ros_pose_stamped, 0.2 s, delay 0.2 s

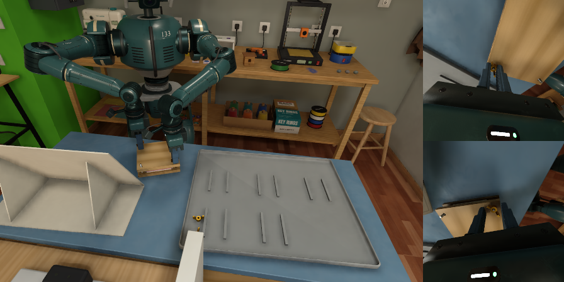R 433 -92 54, 2 0 -100, -100 -7 -2, 35. L 552 28 55, 0 1 -100, -100 -9 0, 13. Base. Camera 1225 -16 620, -78 21 -59, 24 97 3
right_pose: {position: {x: 0.4326, y: -0.0919, z: 0.0537}, orientation: {x: -0.732, y: 0.681, z: -0.007, w: 0.005}}
right_gripper: {position: 0.0354}
left_pose: {position: {x: 0.5519, y: 0.0280, z: 0.0555}, orientation: {x: -0.737, y: 0.676, z: 0.002, w: 0.003}}
left_gripper: {position: 0.0132}
base: {forward: 0.0000, left: 0.0000, turn_left: 0.000}

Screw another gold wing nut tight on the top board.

right_pose: {position: {x: 0.4326, y: -0.0919, z: 0.0557}, orientation: {x: -0.949, y: 0.316, z: -0.007, w: 0.001}}
right_gripper: {position: 0.0522}
left_pose: {position: {x: 0.5513, y: 0.0280, z: 0.0570}, orientation: {x: -0.952, y: 0.306, z: -0.001, w: 0.004}}
left_gripper: {position: 0.0521}
base: {forward: 0.0001, left: 0.0001, turn_left: 0.000}
